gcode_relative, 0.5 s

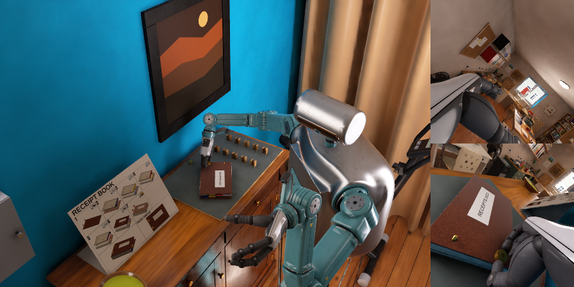R 344 -556 42, 0 0 -100, 55 84 0, 13, tips 17 27 107, 17 67 108, 7 43 73. L 465 407 611, 99 -11 0, -11 -99 0, 96, tips 15 12 123, 21 -106 124, 4 -106 125. Base. Camera 621 1024 1339, -16 -79 -59, -97 22 -3

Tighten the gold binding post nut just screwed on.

T1 G91 G1 X0.4 Y0.7 Z0.2 A-0.1 B-0.3 C11.3 S13.2
